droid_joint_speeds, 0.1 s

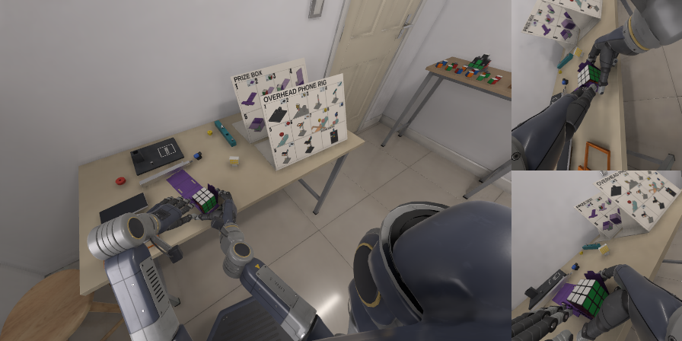R joints 31 -17 -59 98 -73 -31 140, 481 -2 36, 72 59 -36, 63 -77 0, 96, tips 16 -12 123, 24 106 124, 7 106 126, -10 40 66, -21 39 60. L joints -73 19 70 119 -7 -92 -53, 423 127 47, 12 28 -95, -73 68 10, 29, tips 55 -104 74, 27 -143 97, 4 -152 103, -18 -145 97, -40 -123 85. Torso joints 505. Base. Camera 104 -28 604, 61 -24 -75, -36 -93 0

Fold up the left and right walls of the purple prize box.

[1.08, 0.13, -1.49, -0.44, -0.56, -0.96, 0.78, 0.00, 0.000, 0.000, 0.000, 0.000, 0.000, 0.000, 0.000, 0.000, 0.000, 0.000, 0.000, 0.000, 0.000, 0.000, 0.000, 0.01, 0.01, -0.01, 0.01, -0.01, -0.02, -0.01, 0.69, 0.000, 0.000, 0.000, 0.000, 0.000, 0.000, 0.000, 0.000, 0.000, 0.000, 0.000, 0.000, 0.000, 0.000, 0.000, -0.005, 0.000, 0.000, 0.00]
